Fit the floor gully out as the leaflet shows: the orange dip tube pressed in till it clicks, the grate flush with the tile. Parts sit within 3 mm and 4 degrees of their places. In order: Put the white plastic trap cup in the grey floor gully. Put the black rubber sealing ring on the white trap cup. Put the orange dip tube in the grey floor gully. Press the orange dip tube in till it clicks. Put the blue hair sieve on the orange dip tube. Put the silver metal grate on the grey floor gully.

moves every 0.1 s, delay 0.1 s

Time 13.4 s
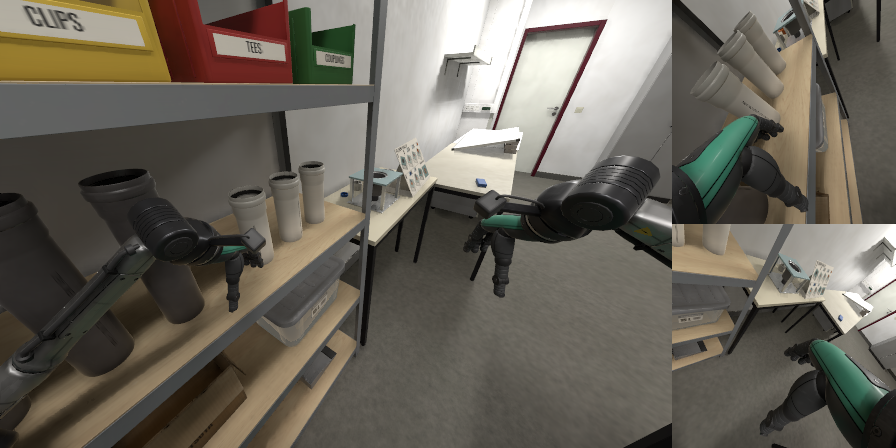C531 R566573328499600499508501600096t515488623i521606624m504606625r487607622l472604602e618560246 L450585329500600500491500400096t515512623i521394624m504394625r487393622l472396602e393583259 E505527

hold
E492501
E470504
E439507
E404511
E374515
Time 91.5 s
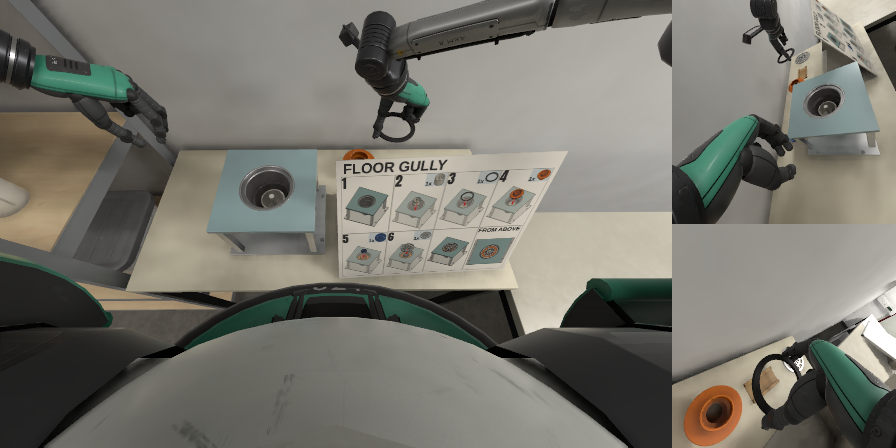C564 R530593359500600500583500555092t515494624i524601625m506602626r490542557l478541552e575513301 L411573326500600500414500450018t515470625i524437625m507437626r490460566l478461559e385569246 E500562

R471490497500486501500
R470494495500487501500
R469497494500487500500
R468499493500487500500
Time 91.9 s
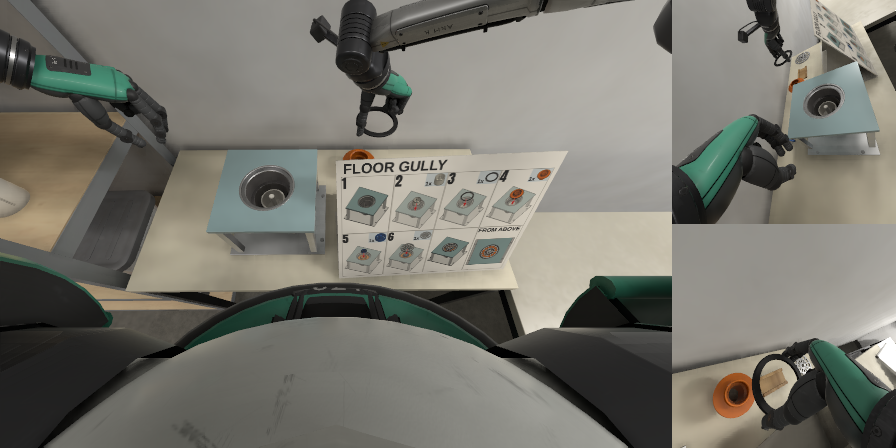C564 R518589358499600500571501570092t515494624i524601625m506602626r490542557l478541552e571511302 L411573326500600500414500450018t515470625i524437625m507437626r490460566l478461559e385569246 E500562

R467499493500488500500
R466499492500488500500
R467499492500488500500
R467499492500487501500
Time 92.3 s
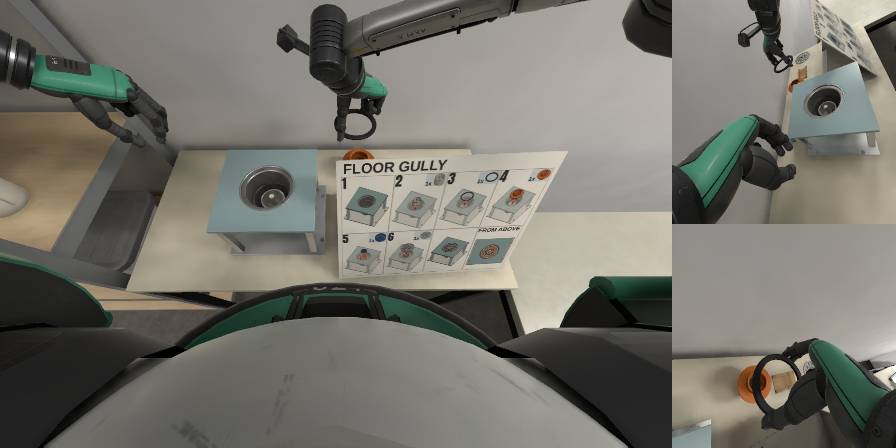C564 R505589355500600500558500581092t515494624i524601625m506602626r490542557l478541552e564511303 L411573326500600500414500450018t515470625i524437625m507437626r490460566l478461559e385569246 E500562

R466499493500487501500
R466499493500488500500
R466499493500488500500
R467500493500488501500
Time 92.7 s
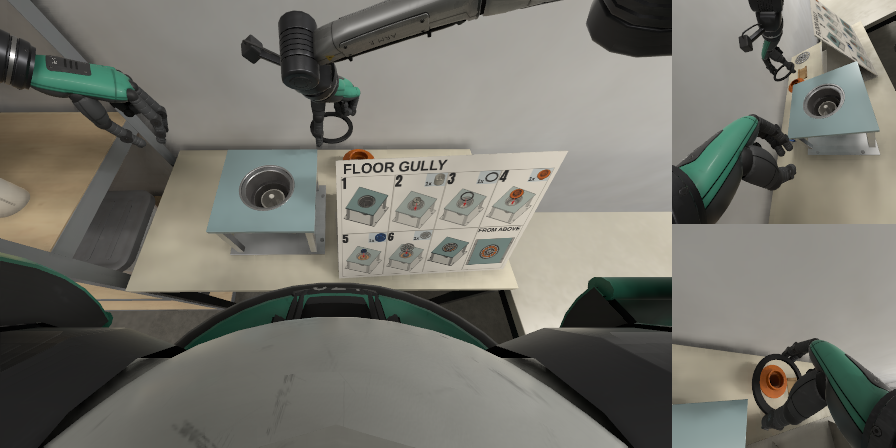C564 R491589351499600500543500590092t515494624i524601625m506602626r490542557l478541552e557511304 L411573326500600500414500450018t515470625i524437625m507437626r490460566l478461559e384569246 E500562

R469500492500488501500
R471501488500489500500
R473500484501490500500
R476501479501490500500
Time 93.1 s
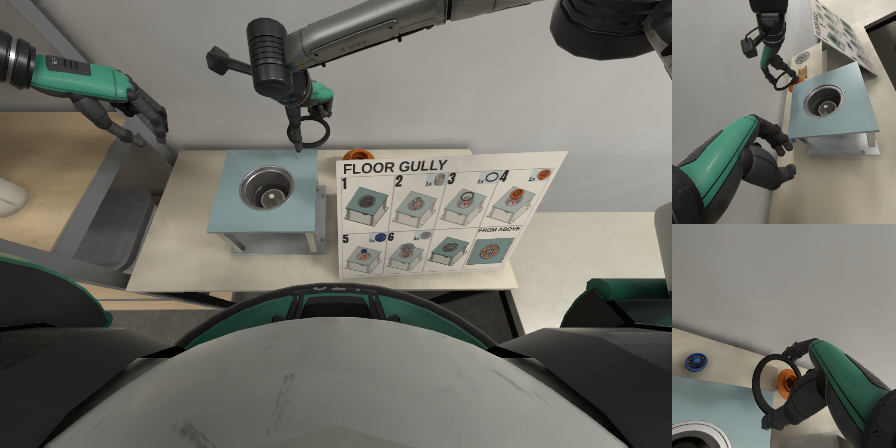C564 R479589348499600499528501596092t515494624i524601625m506602626r490542557l478541552e551512304 L411573326500600500414500450018t515470625i524437625m507437626r490460566l478461559e385569246 E500562

R479502475500491501500
R481503472500492501500
R481503471500493500500
R481502472500493500500
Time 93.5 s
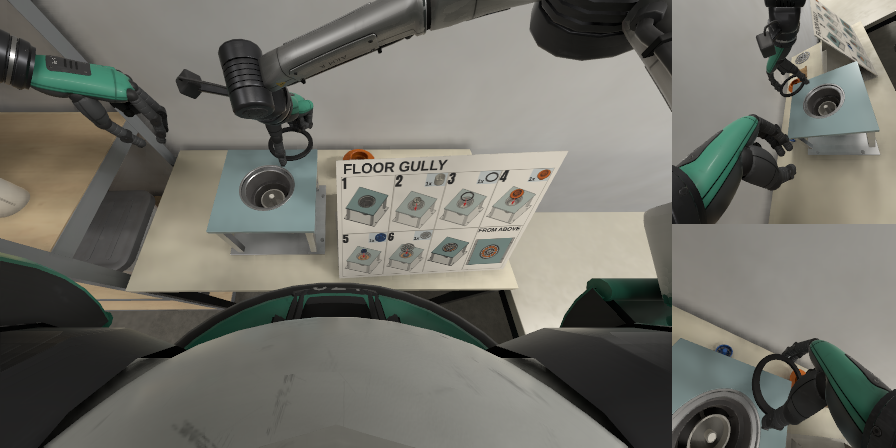C564 R470590338499600500515500599092t515494624i524601625m506602626r490542557l478541552e547512304 L411573326500600500414500450018t515470625i524437625m507437626r490460566l478461559e385569246 E500562

R481502472499492500500e491511502
R482503473499492500500e494522503
R483506474500493500500e495532504
R486507480500495500500e493528502
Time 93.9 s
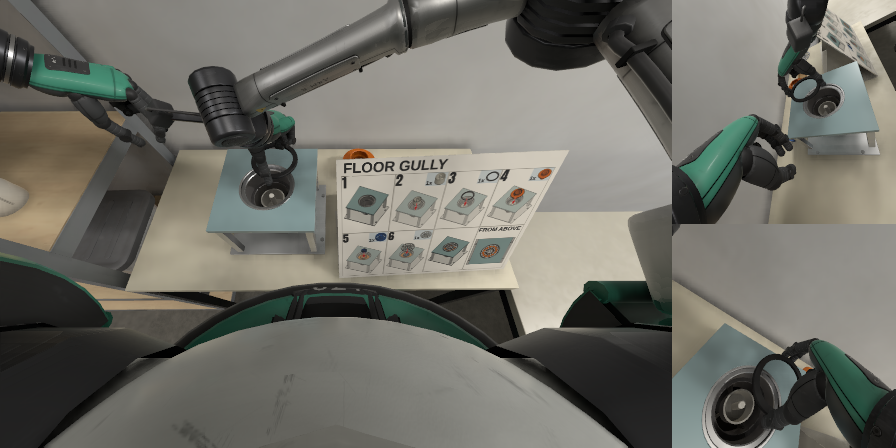C564 R463591327499600499505501600092t515494624i524601625m506602626r490542557l478541552e543515305 L411573326500600500414500450018t515470625i524437625m507437626r490460566l478461559e385569246 E500562

R490513484500496500500e494528501
R493511490e496521500
R496510493e499517500
R499506497500499500500
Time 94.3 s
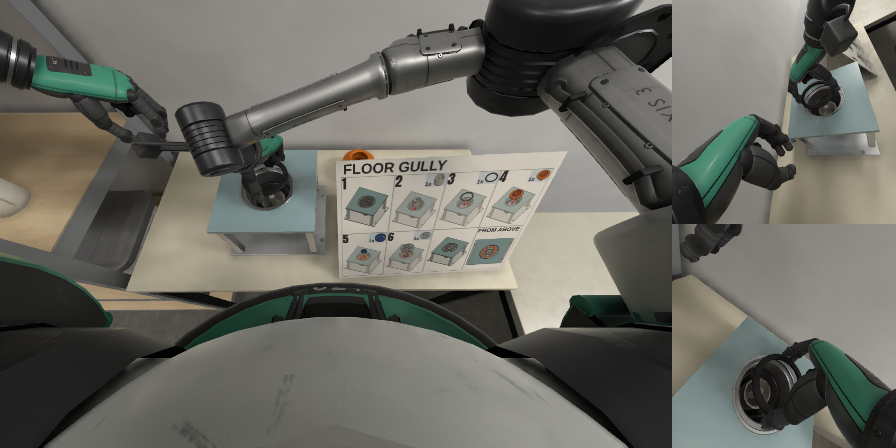C564 R458595320500600500499500600092t515494624i524600625m506602626r490542557l478541552e541526305 L411573326500600500414500450018t515470625i524437625m507437626r490460566l478461559e385569246 E500562

hold
hold
hold
R500501500e501505500
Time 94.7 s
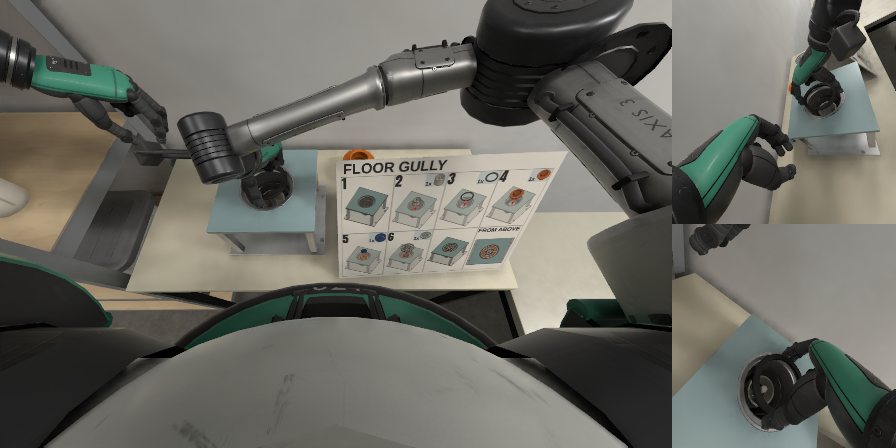C564 R458596320500600500498500600092t515494624i524600625m506602626r490542557l478541552e541528305 L411573326500600500414500450018t515470625i524437625m507437626r490460566l478461559e385569246 E500562

R500502499e501509500
R500504499e502512500
R500505499e503511500
R500505500e502512499
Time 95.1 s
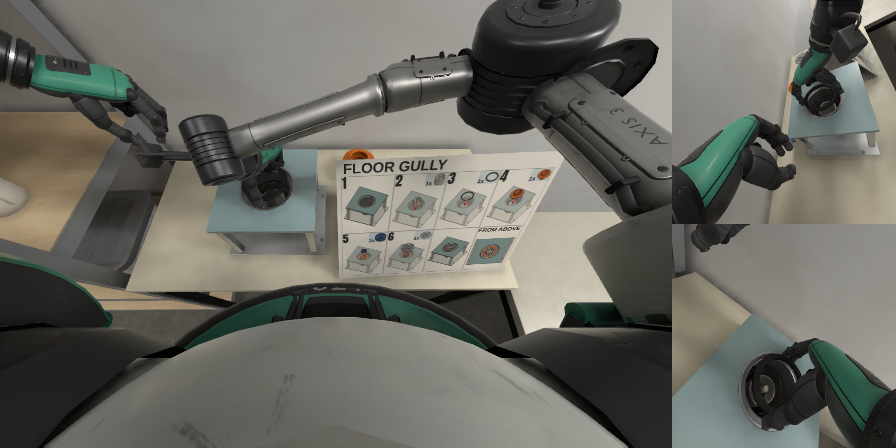C564 R458597319500600500498500600092t515494624i524600625m506602626r490542557l478541552e541531305 L411573326500600500414500450018t515470625i524437625m507437626r490460566l478461559e385569246 E500562

R500504500e502512499
R501503499e502511499
R501503499e502510499
Re500507499
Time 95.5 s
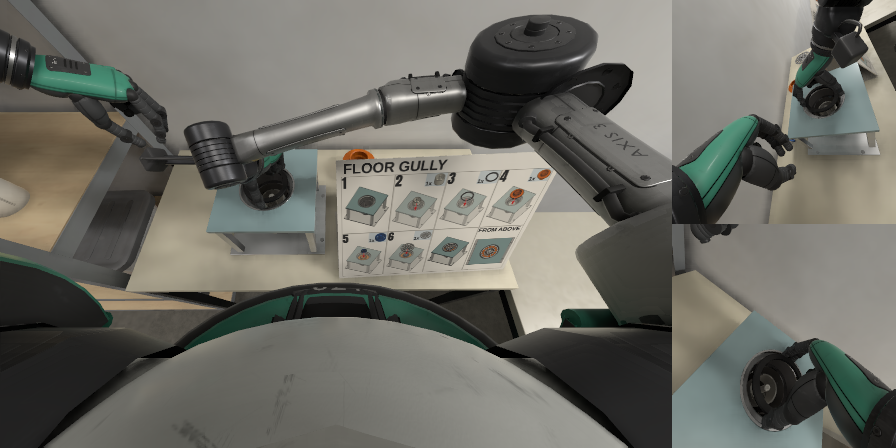C564 R458599319500600500498500600092t515494624i524600625m506602626r490542557l478541552e542536305 L411573326500600500414500450018t515470625i524437625m507437626r490460566l478461559e385569246 E500562

hold
hold
hold
Rt500508501i500496501m500498500
Rt500503500i500499500m500499500
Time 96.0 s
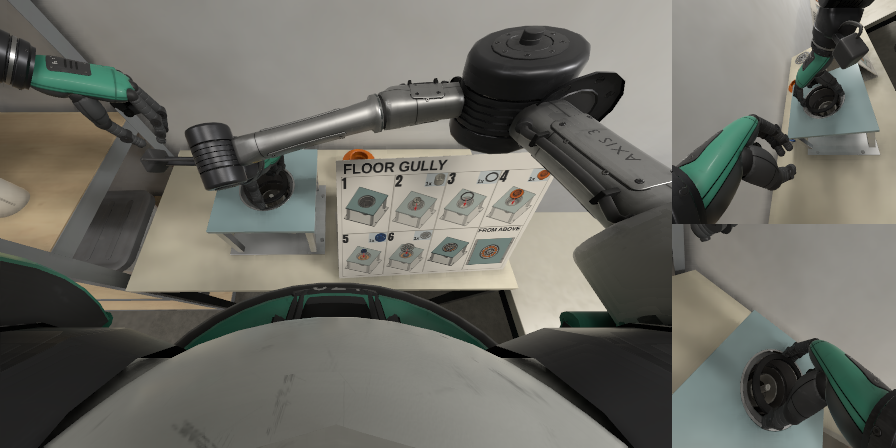C564 R458599319500600500498500600092t515494624i524601625m506602626r490542557l478541552e542537304 L411573326500600500414500450018t515470625i524437625m507437626r490460566l478461559e385569246 E500562

Rt500499500i500501500m500501500
Rt500498500i500501500m500501500
Rt500498500i500501500m500502500
Rt500498500i500502500m500503500
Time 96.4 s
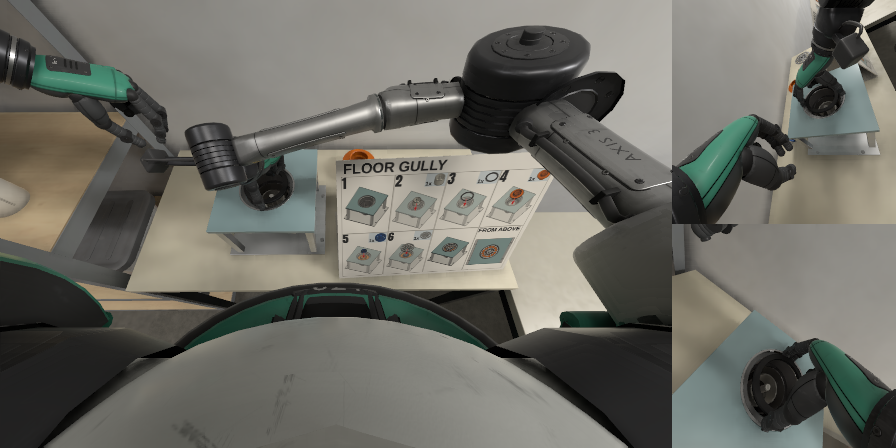C564 R458599319500600500498500600096t515492624i524602625m506603626r490542557l478541552e542537304 L411573326500600500414500450018t515470625i524437625m507437626r490460566l478461559e385569246 E500562

Rt500496499i500504499r500500502l500500502
Rr500498503l501498503
Rm500503500r500498504l501498505
Rr500500502
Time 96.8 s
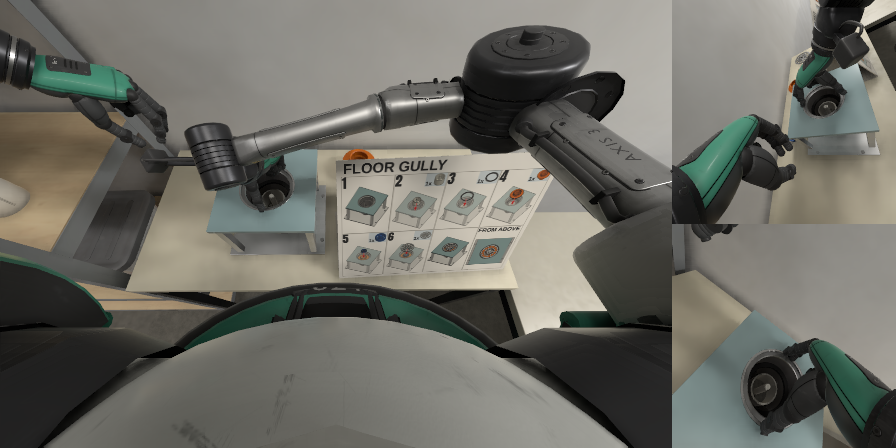C564 R458599319500600500498500600096t514488623i524606624m506605626r490541560l479540554e542537305 L411573326500600500414500450018t515470625i524437625m507437626r490460566l478461559e385569246 E500562

Rr500500502l500500504
Rr500500502l500500502
Rl500500502
Rr500500502
Rr500500502
Rr500500502
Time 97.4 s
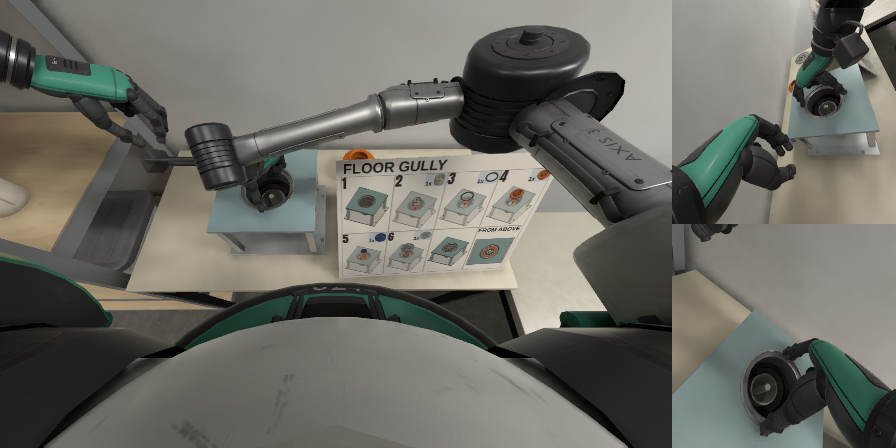C564 R458599319500600500498500600096t515488623i524606624m506607626r490541564l478539559e542537304 L411573326500600500414500450018t515470625i524437625m507437626r490460566l478461559e385569246 E500562

Rm500500499
Rr500499501
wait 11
R501492502t500505501i499499500m500498500
R502484504500501500500t500512501i499493501m500492500
R506477510500504500500t500516501i500488501m500487500
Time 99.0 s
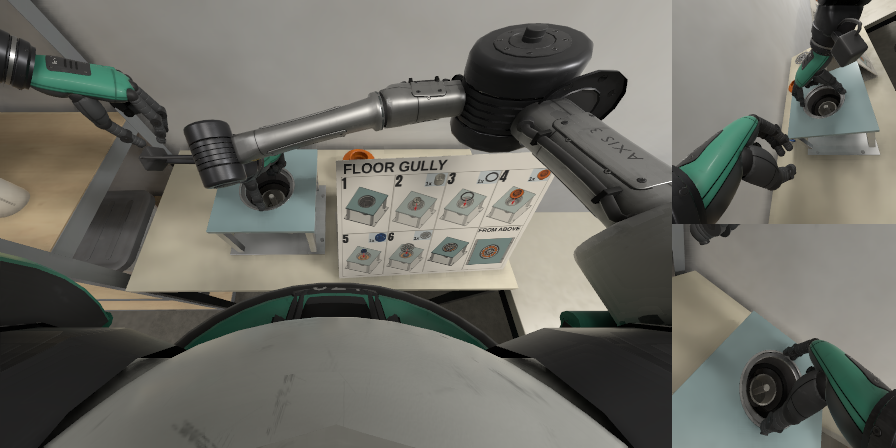C564 R458598320499600500498500600096t515490623i524604625m506605625r490540566l478539559e542537305 L411573326500600500414500450018t515470625i524437625m507437626r490460566l478461559e385569246 E500562

R510477515500506500500t500513501i500491500m500487501
R515482522500510500500t500506500m500489500
R518489528500513500500t500503500i500495499m500495500
R519494532500516500500i500497500m500496500
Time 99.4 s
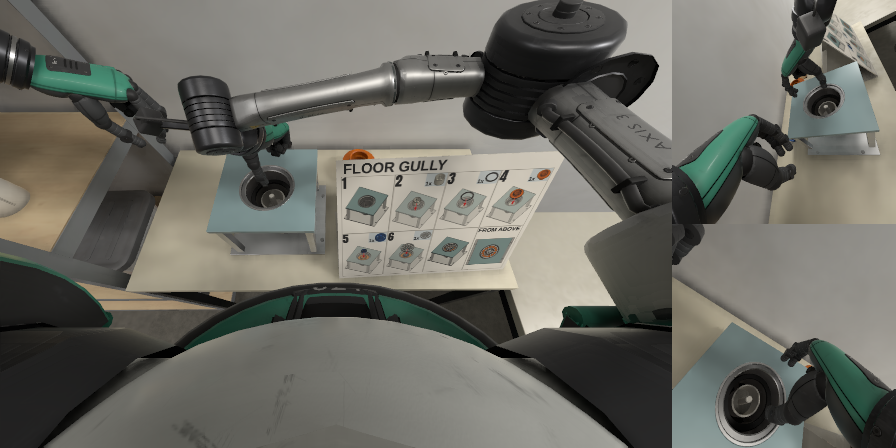C564 R462590326499600500509500600071t515505624i523592626m506590625r490540566l478539559e545533305 L411573326500600500414500450018t515470625i524437625m507437626r490460566l478461559e385569246 E500562

R520496533500516500500i500497500
R520496533500517500500t500504500i500501500m500498500
R520497532500517500500t501500500i500499500m501500500
R520498531500517500500
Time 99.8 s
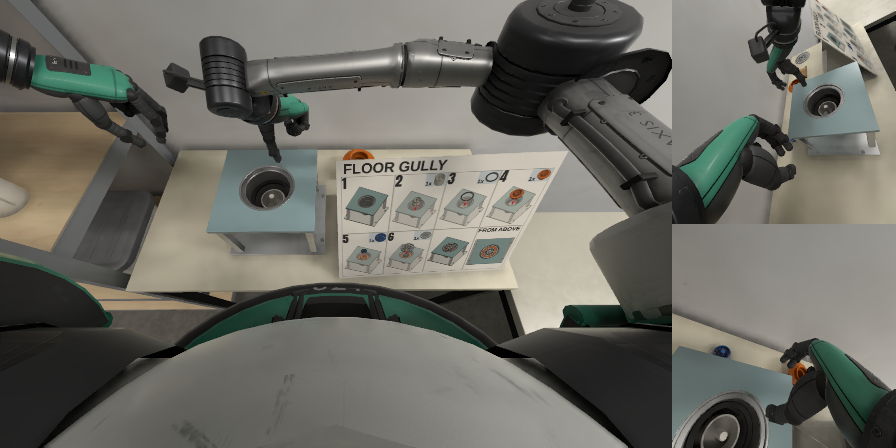C564 R470588340499600499531501595066t515507624i523589626m506587625r490540566l478539559e547532306 L411573326500600500414500450018t515470625i524437625m507437626r490460566l478461559e385569246 E500562

R522499529501516500500t500498500
R525500525501516500500t500499500
R528501520500517500500m499500500
R531503515500517499500e509506500
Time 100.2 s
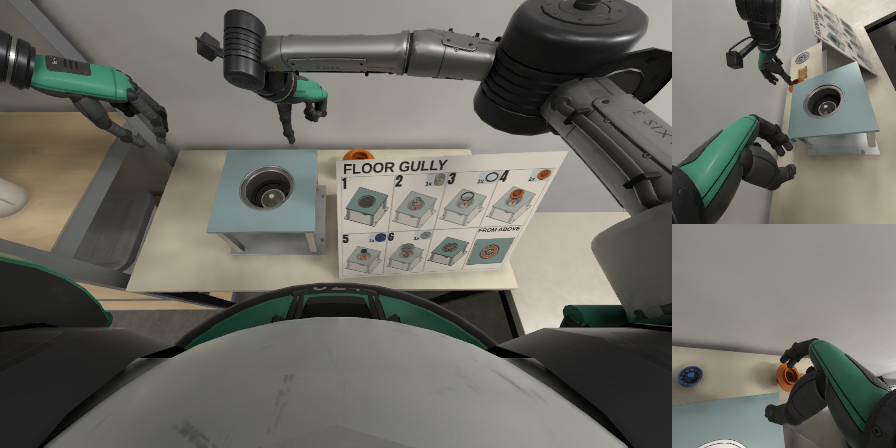C564 R479588351499600500552501585067t515506624i523588626m507588625r490540566l478539559e548532306 L411573326500600500414500450018t515470625i524437625m507437626r490460566l478461559e385569246 E500562

R533503512500517499500
R534504511500516500500
R533503510500516500500
R532504510500516500500
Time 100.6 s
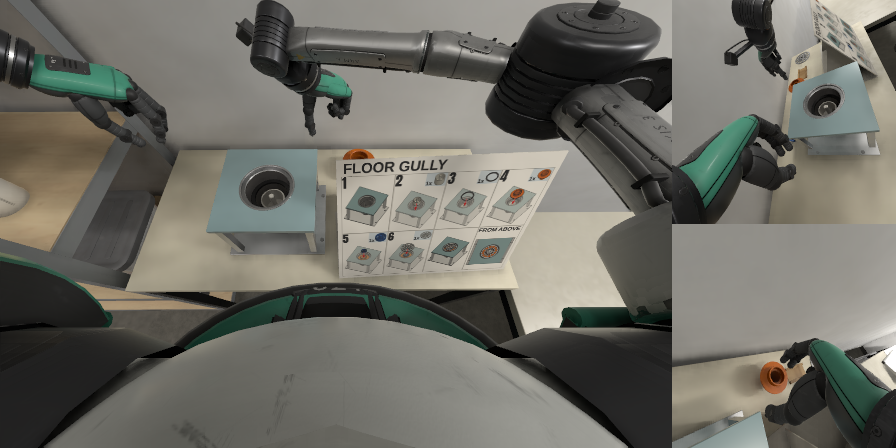C564 R492589356499600500570501571067t515506624i523588626m506588625r490540566l478539559e552534306 L411573326500600500414500450018t515470625i524437625m507437626r490460566l478461559e385569246 E500562

R531506509500516499500
R529511508500515500500
R526517506500513500500
R522524505500510500500
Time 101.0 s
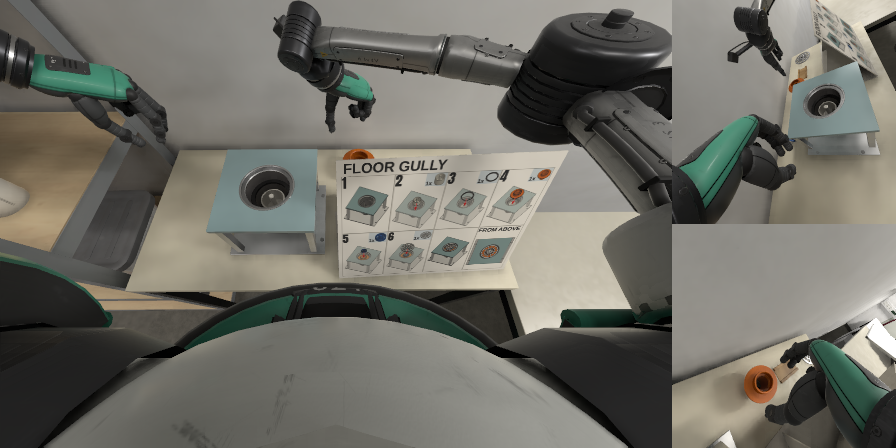C564 R504593360499600500584501555067t515506624i523588626m506588625r490540566l478539559e557535306 L411573326500600500414500450018t515470625i524437625m507437626r490460566l478461559e385569246 E500562

R518529503500507499500
R513532502500505499500
R510531502500504500500
R508525501500503500500
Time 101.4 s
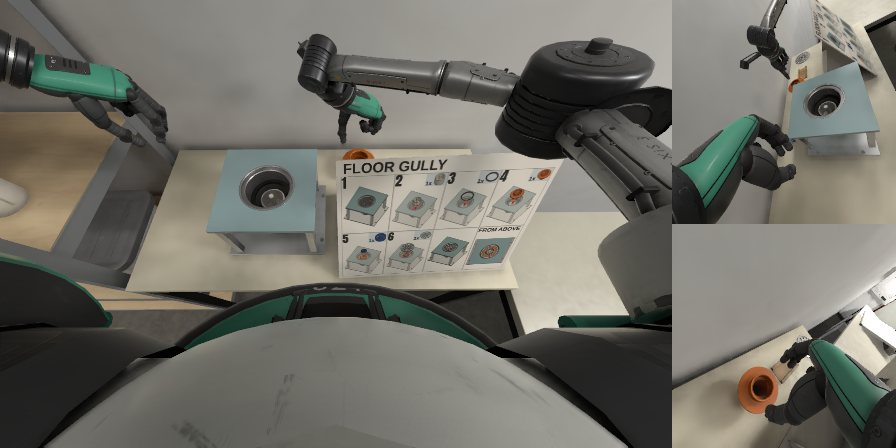C564 R511604361500600500589500546067t515506624i523588626m506588625r490540566l478539559e559540305 L411573326500600500414500450018t515470625i524437625m507437626r490460566l478461559e384569246 E500562

R506518501501502500500
R503510500
hold
hold
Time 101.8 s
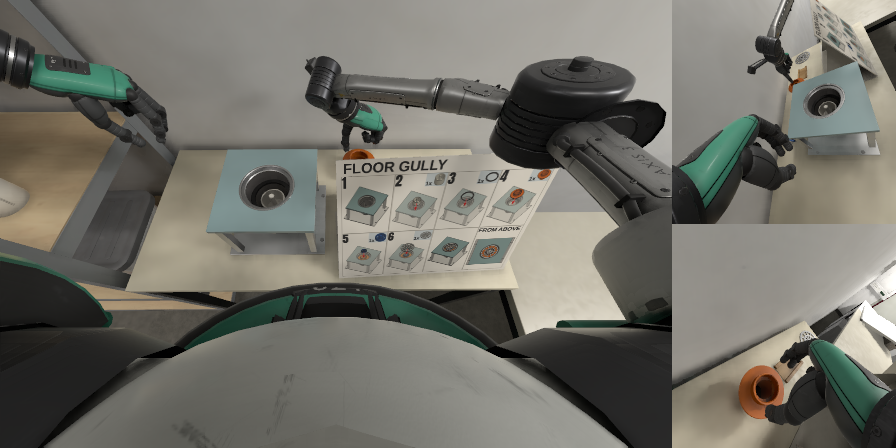C564 R513611362500600501590500544067t515506624i523588626m506588625r490540566l478539559e558544304 L411573326500600500414500450018t515470625i524437625m507437626r490460566l478461559e384569246 E500562

R500499500
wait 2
R501502500
R501505499
R501509499
R501510499
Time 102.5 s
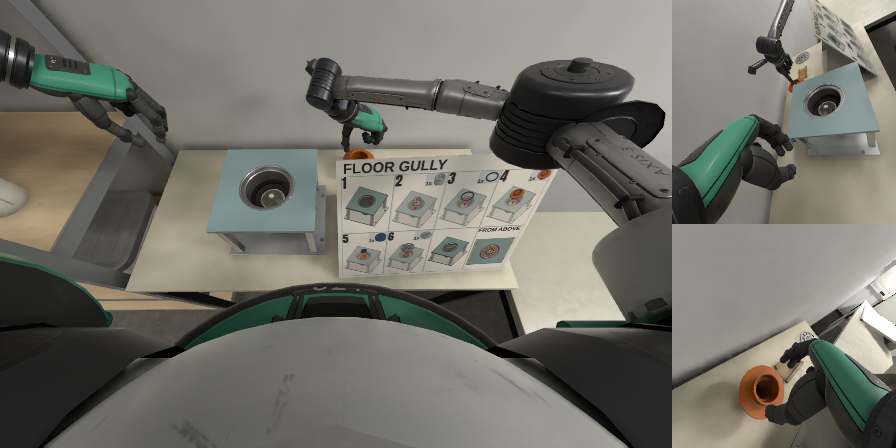C564 R513612362500600501590500544067t515506624i523588626m506588625r490540566l478539559e559544304 L411573326500600500414500450018t515470625i524437625m507437626r490460566l478461559e385569246 E500562

R501511499
R501511498
R501511498
R501510498
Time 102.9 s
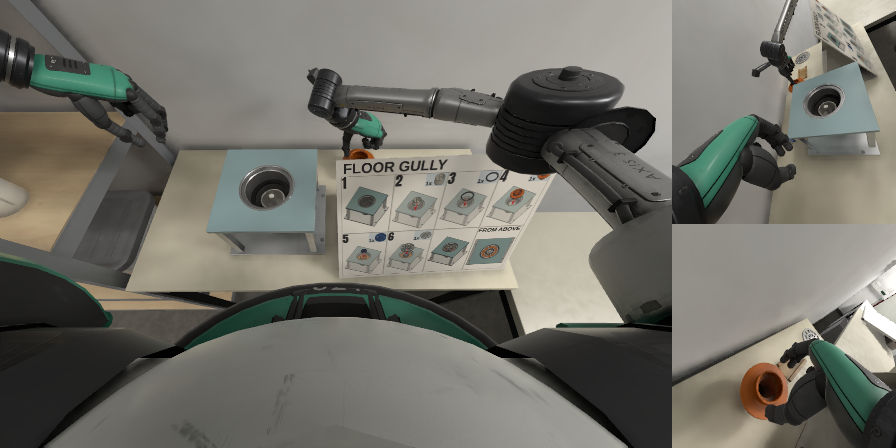C564 R513616361500600501590500544067t515506624i523588626m506588625r490540566l478539559e558546303 L411573326500600500414500450018t515470625i524437625m507437626r490460566l478461559e385569246 E500562

R500508499
R500505499
R500502500
hold
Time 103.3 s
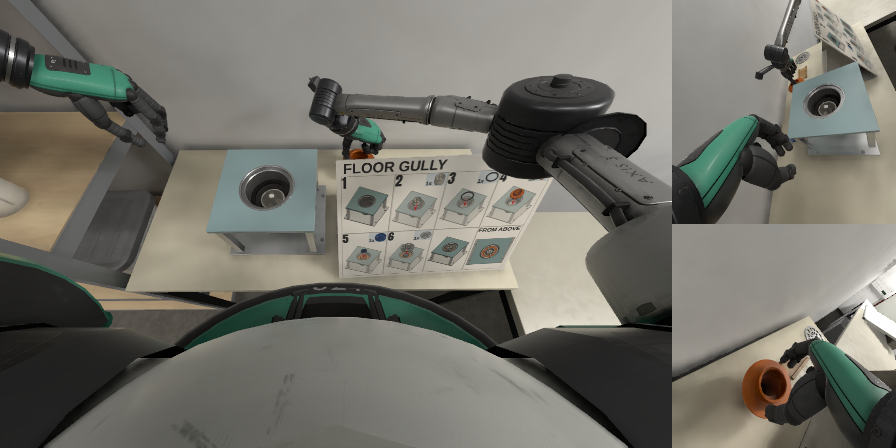C564 R513620361500600501590500544067t515506624i523588626m506588625r490540566l478539559e558547303 L411573326500600500414500450018t515470625i524437625m507437626r490460566l478461559e384569246 E500562

hold
hold
R500501500
R500503500
R500505500
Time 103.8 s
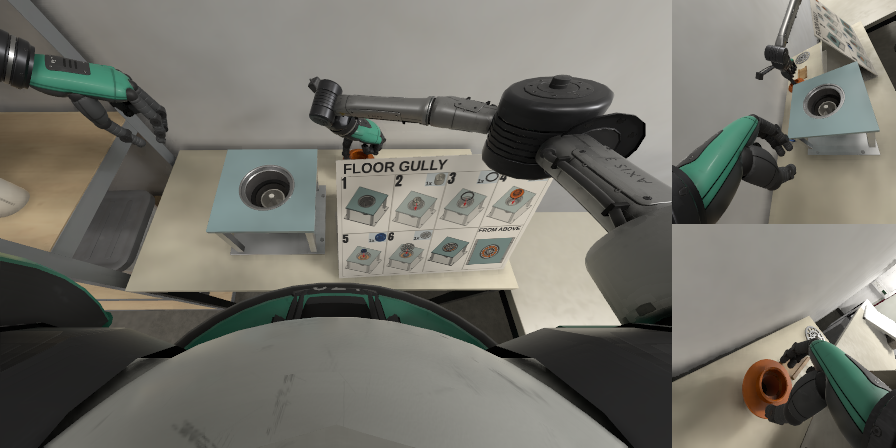C564 R513620361500600501590500544067t515506624i523588626m506588625r490540566l478539559e558547303 L411573326500600500414500450018t515470625i524437625m507437626r490460566l478461559e384569246 E500562

R500505500
R500505500
R500505500
R499506500
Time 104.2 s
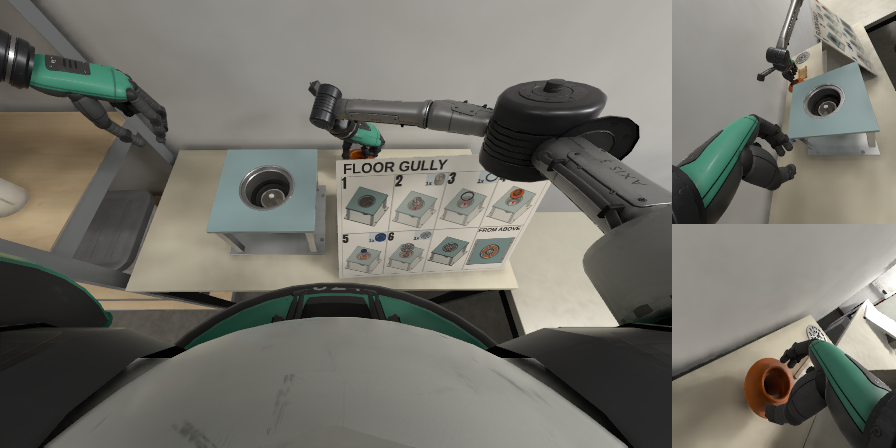C564 R513622361500600501590500544067t515506624i523588626m506588625r490540566l478539559e557548303 L411573326500600500414500450018t515470625i524437625m507437626r490460566l478461559e385569246 E500562

R499505501
R499504501
R500502500
R500502500
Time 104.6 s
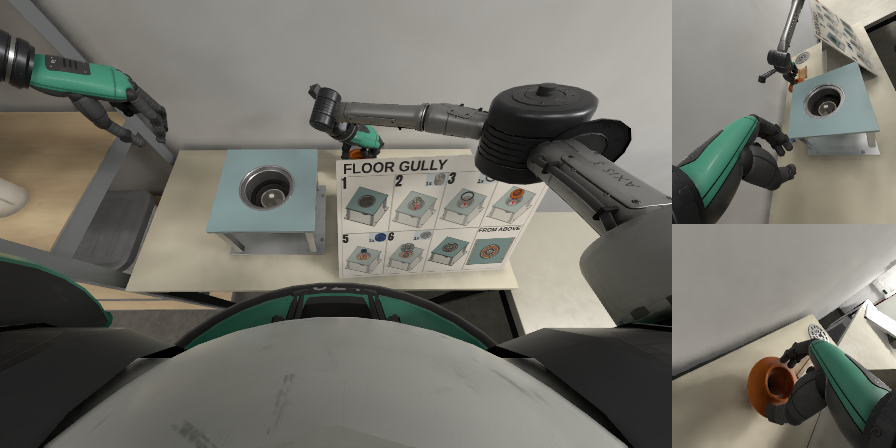C564 R513624361500600501590500544067t515506624i523588626m506588625r490540566l478539559e556549302 L411573326500600500414500450018t515470625i524437625m507437626r490460566l478461559e385569246 E500562

hold
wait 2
Rt500506500i500497500m500495500
hold
Ri500497500m500495500
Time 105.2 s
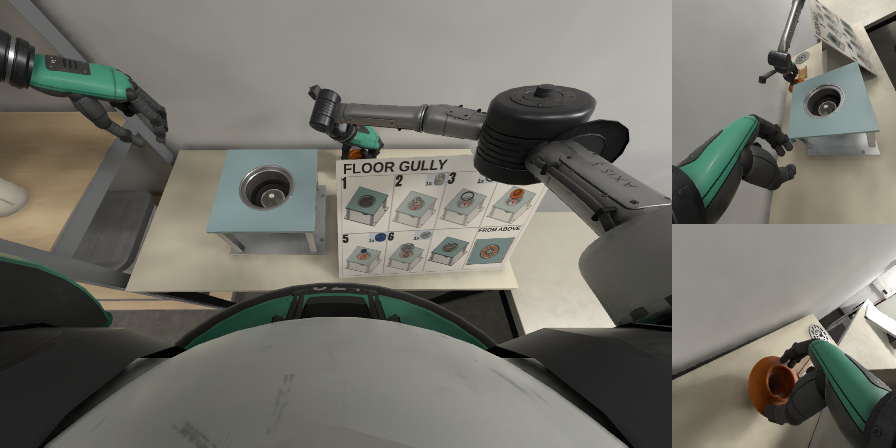C564 R513625361500600501590500544065t515507624i523588626m506587625r490540566l478539559e556550302 L411573326500600500414500450018t515470625i524437625m507437626r490460566l478461559e385569246 E500562

Rt500504500i500496500m500495500
Rt500504500m500495500
Rt500504500i500496500m500495500
Rt500499500i500496500m500501500
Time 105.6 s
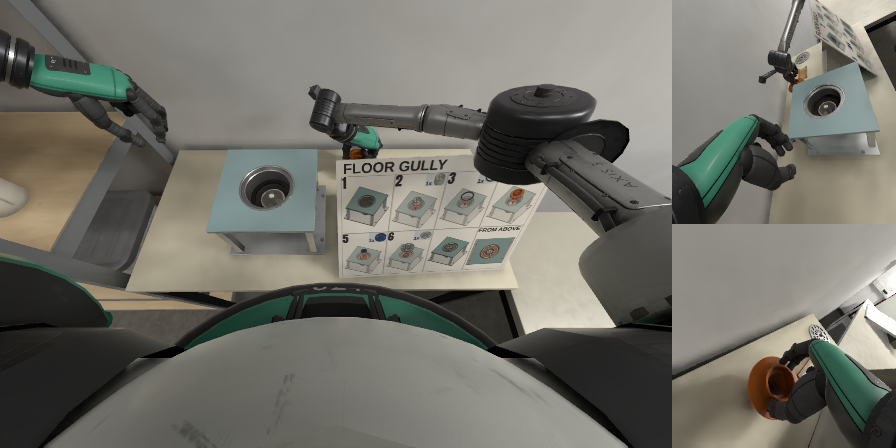C564 R513625361500600501590500544054t515513624i523583626m506580625r490540566l478539559e556550302 L411573326500600500414500450018t515470625i524437625m507437626r490460566l478461559e384569246 E500562

Ri500496500
Ri500495500
Rt500502500i500499500m500499500
Rt500507499i500498499m500496499r500500499l501500499
Rt500512499i500497499m500494499r500500497l501500497
Rt500513499i500495499
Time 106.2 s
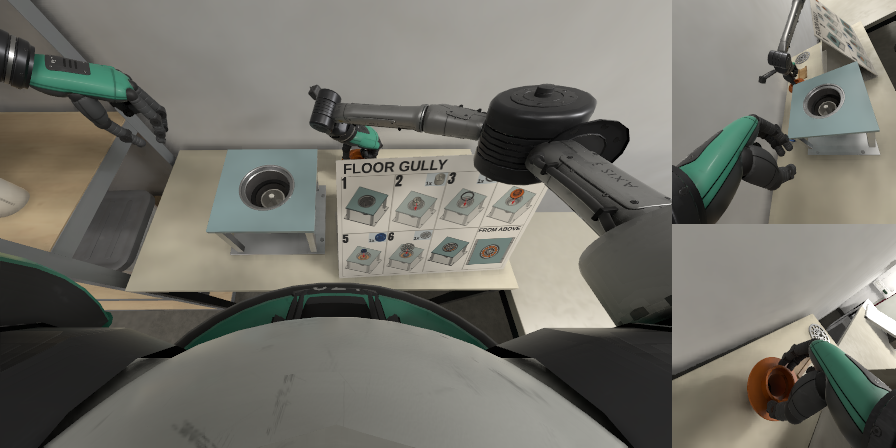C564 R513625361500600501590500544053t515512624i524579626m506580625r490540566l479539559e556550302 L411573326500600500414500450018t515470625i524437625m507437626r490460566l478461559e385569246 E500562

Ri500493499m500494499r500500497l501500497
Rt501511499r500500497l501501497
Rm500493499
Rr500500497l500500498
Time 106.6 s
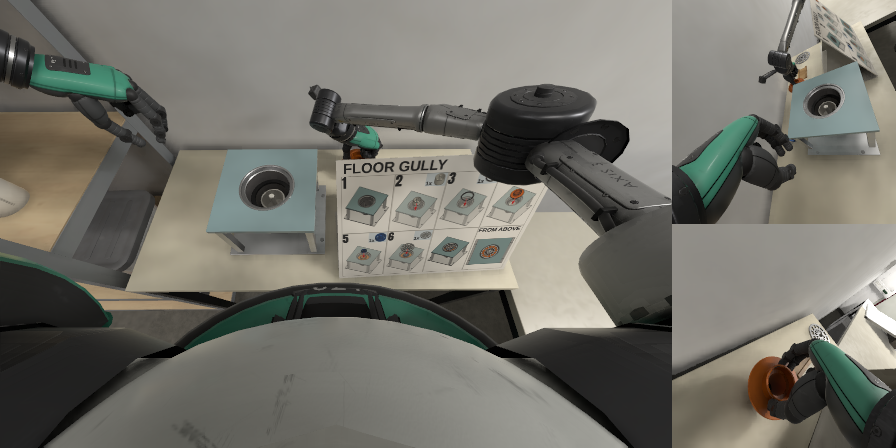C564 R513625361500600501590500544050t515514624i524579625m506580625r490540562l479539556e556550302 L411573326500600500414500450018t515470625i524437625m507437626r490460566l478461559e385569246 E500562

R500498500t501512499i499494500m500494499r500501497l500500498
R500492500
R501484500e505496501
R501475500r500501498l500501499e508492502
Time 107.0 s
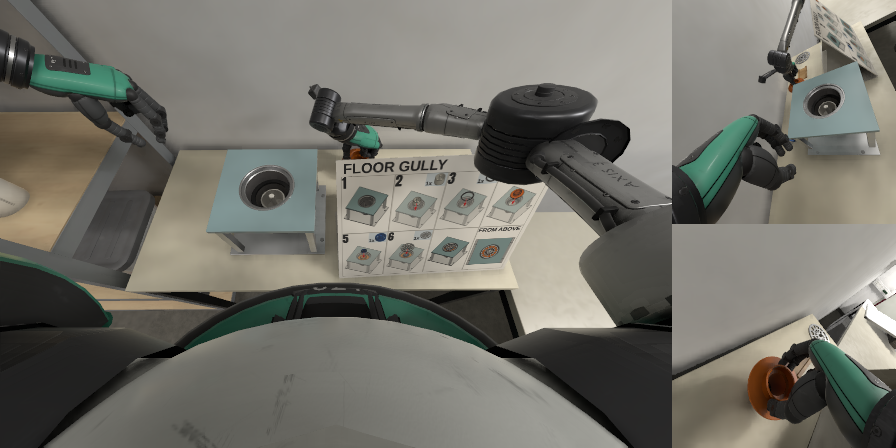C564 R513624361500600501590500544050t515513624i524579625m506579625r490540558l479540553e556549302 L411573326500600500414500450018t515470625i524437625m507437626r490460566l478461559e385569246 E500562

R501469499e509488503
R500466500499498500500e509485503
R498465500499496500500r499501499l500501499
R496466499500493500500
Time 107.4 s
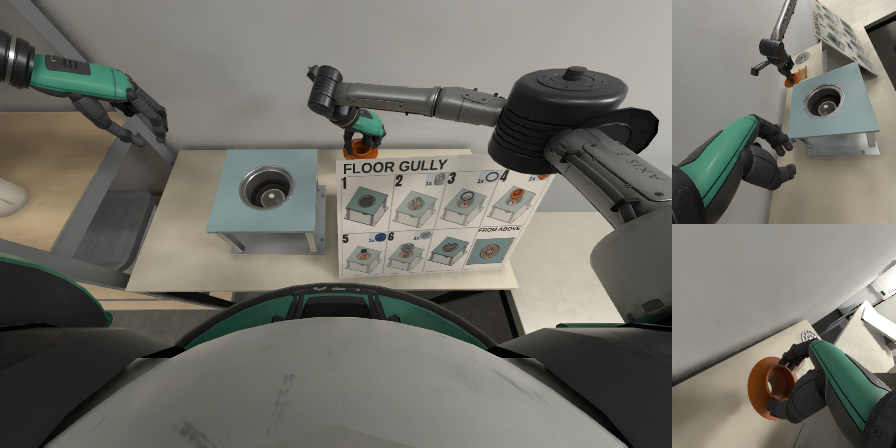C564 R513612361499600501589500545050t515513624i524579626m506579625r490541557l479541552e559545304 L411573326500600500414500450018t515470625i524437625m507437626r490460566l478461559e384569246 E500562

R496467498500491500500
R495466499500489500500
R495466499500488500500
R495466498500488500500
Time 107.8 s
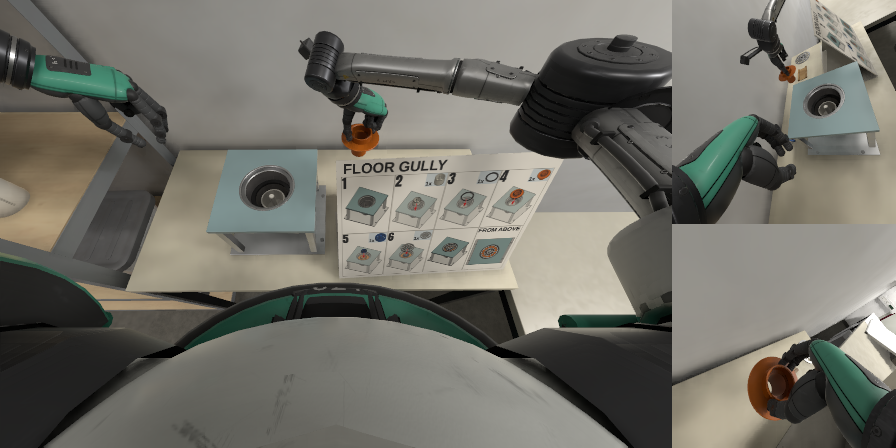C564 R512599361499600501584500555050t515513624i524579626m506579625r490542556l478542551e563538304 L411573326500600500414500450018t515470625i524437625m507437626r490460566l478461559e385569246 E500562

R495467498499488500500
R492469498499487500500
R488473497500487500500
R482481493500487500500
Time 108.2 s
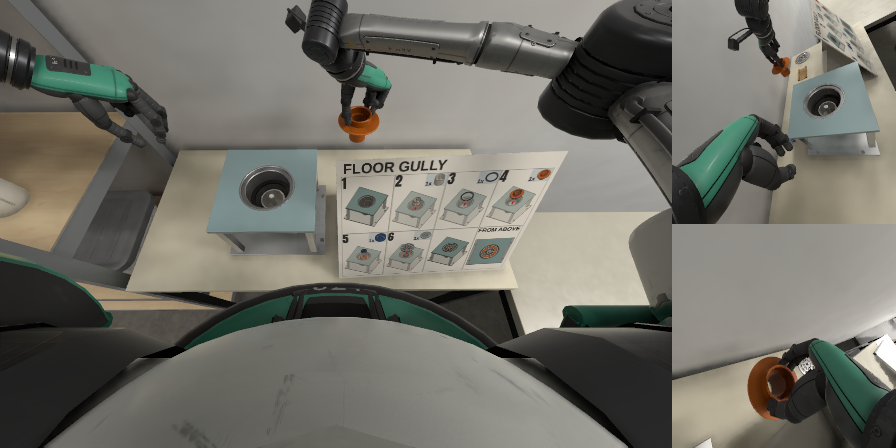C564 R509586360499600500573501569050t515513624i524579626m506579625r490542556l478542551e567531305 L411573326500600500414500450018t515470625i524437625m507437626r490460566l478461559e385569246 E500562

R477488491500486500500
R473493489500486500500
R472494490500486500500
R471496489500485500500
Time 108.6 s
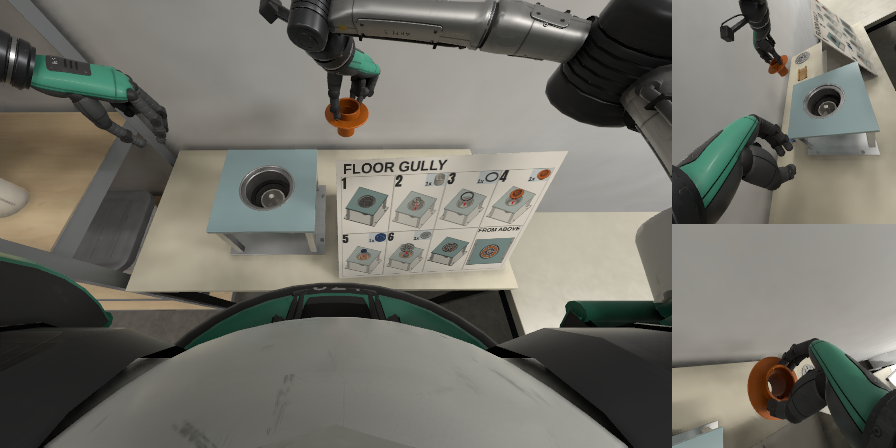C564 R501580357499600500559500581050t515513624i524579626m506579625r490542556l478542551e565528305 L411573326500600500414500450018t515470625i524437625m507437626r490460566l478461559e385569246 E500562

R472497489500485500500
R471497488500485501500
R470496487500486501500
R471496486500486500500e489501501
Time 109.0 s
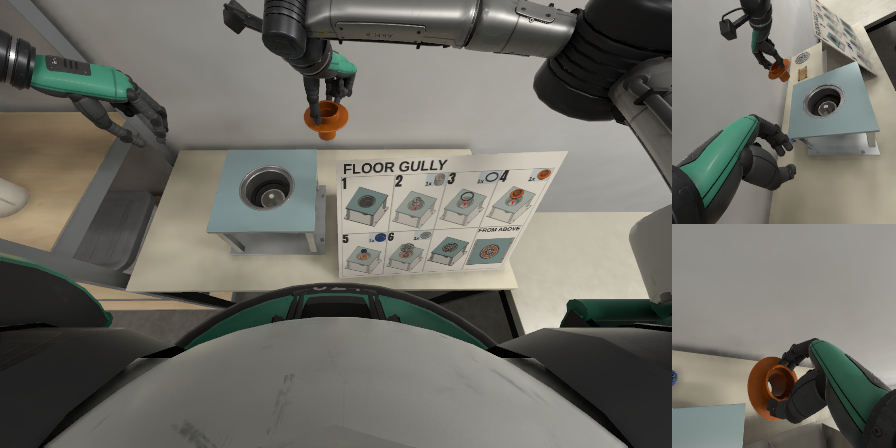C564 R489579352500600500541500591050t515513624i524579626m506579625r490542556l478542551e561527306 L411573326500600500414500450018t515470625i524437625m507437626r490460566l478461559e385569246 E500562

R472496484500487500500e488502501
R474498481500489500500
R476499478500491501500
R478500475500492501500
